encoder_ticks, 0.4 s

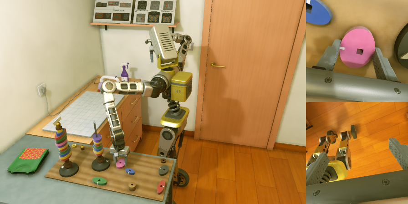R joints 1 118 36 120 -47 103 -136, 273 -297 1256, 0 0 -100, 0 -100 0, 110. L joints 108 40 126 106 88 41 -43, 128 561 867, 0 0 -100, 99 13 0, 58. Torso joints 481. Base. Camera -535 1504 1894, 37 -80 -47, -91 -41 -2
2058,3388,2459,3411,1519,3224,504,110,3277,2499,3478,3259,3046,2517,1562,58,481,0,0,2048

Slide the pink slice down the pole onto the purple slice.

2058,3387,2459,3411,1518,3224,504,110,3330,2445,3392,3313,3011,2565,1589,48,482,0,0,2048
